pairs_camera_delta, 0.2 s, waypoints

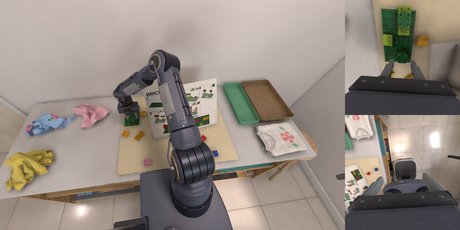R 397 187 292, 0 57 82, 14 81 -57, 110. L -252 12 913, 0 57 82, 100 -6 4, 46. Base. Head 82 55. Camera 832, 0 -57 -82

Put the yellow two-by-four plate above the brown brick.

R: position x=+0 y=+0 z=+0 | L: position x=-1 y=+16 z=-14 rotation rx=-0.1 ry=+4.3 rz=+6.2 grip=+3 | base forward=+0 left=+0 turn_left=+0.0
